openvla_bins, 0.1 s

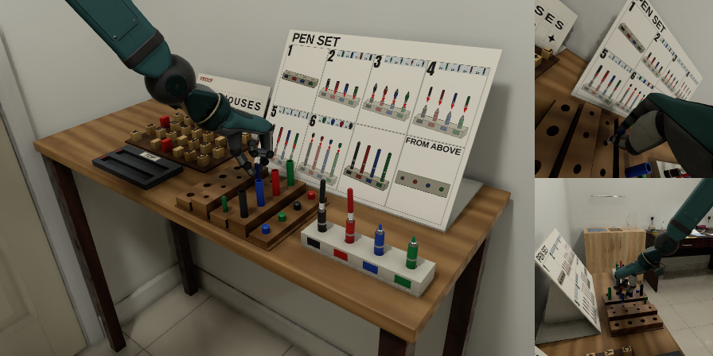R -20 -18 834, 15 85 51, 90 -33 29, 0, tips 16 38 124, 16 56 125, 7 45 63. Camera 1257, -7 -87 -48

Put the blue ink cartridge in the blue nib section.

128 119 122 128 129 128 0 128 128 128 128 128 128 128 128 128
